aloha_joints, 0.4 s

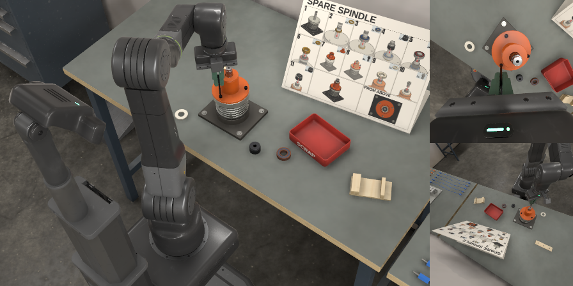R joints -29 12 95 0 73 165, 414 125 194, 0 0 -100, 70 -72 0, 4. Torso joints 421. Base. Camera -405 -671 1349, 43 45 -78, 64 -77 -9
[-0.514, 0.210, 1.665, -0.004, 1.266, 2.883, 0.04, 0.421, 0.000, 0.000, 0.000]

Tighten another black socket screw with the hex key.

[-0.507, 0.208, 1.648, -0.002, 1.283, 2.335, 0.00, 0.421, 0.000, 0.000, 0.000]
